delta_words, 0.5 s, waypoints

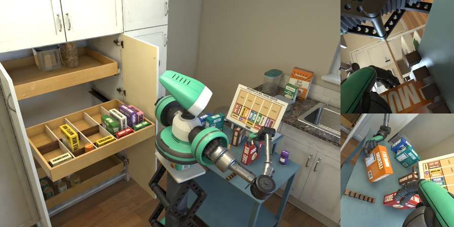R 544 1012 1346, 20 98 7, -36 1 93, 61, tips 15 9 124, 23 85 126, 6 85 126, -10 40 66, -21 39 59. L 325 1294 1648, 89 34 -31, 32 0 95, 46, tips 15 -17 124, 24 -79 125, 7 -79 125, -10 -43 56, -22 -42 51. Base. Camera 2153, 2 50 86, 100 -4 0

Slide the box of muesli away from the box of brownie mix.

R right 0 close 1t500500500i500500500m500500500r500500500l501500499 L right 0 open 5t500503500i500497500m500497500r500500500l501500500 B500500500
